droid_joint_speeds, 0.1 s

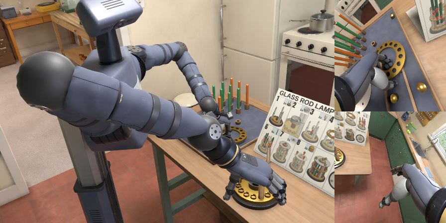R joints 6 135 -21 133 86 -23 50, 413 -372 340, 0 0 -100, 100 0 0, 96, tips 15 -12 123, 21 106 124, 4 106 125, -13 107 122, -28 104 102. L joints 70 58 -115 114 -147 72 -53, 421 303 27, -10 -14 -99, -67 -72 17, 47, tips 15 -16 124, 23 -77 125, 6 -78 125, -10 -40 66, -21 -40 59. Torso joints 781. Base. Camera 287 -917 892, -8 87 -49, 99 3 -11

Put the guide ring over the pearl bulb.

[0.00, 0.00, 0.00, 0.00, 0.00, 0.00, 0.00, 0.00, 0.000, 0.000, 0.000, 0.000, 0.000, 0.000, 0.000, 0.000, 0.000, 0.000, 0.000, 0.000, 0.000, 0.000, 0.000, 0.00, 0.00, 0.00, 0.00, 0.00, 0.00, 0.00, 0.52, 0.000, -0.018, 0.000, 0.000, 0.021, 0.000, 0.000, 0.020, 0.000, 0.000, 0.000, 0.000, 0.000, 0.000, 0.000, 0.000, 0.000, 0.000, 0.00]
